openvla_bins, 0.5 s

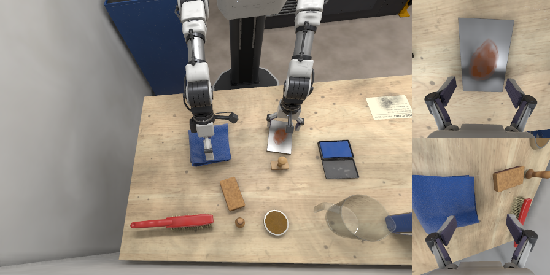R 10 36 745, 13 73 67, 6 67 -74, 96. L 306 -43 846, 11 51 85, -97 -14 21, 96. Camera 804, -13 -42 -90

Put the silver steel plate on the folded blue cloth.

128 128 128 128 128 128 255 124 136 124 120 126 130 255
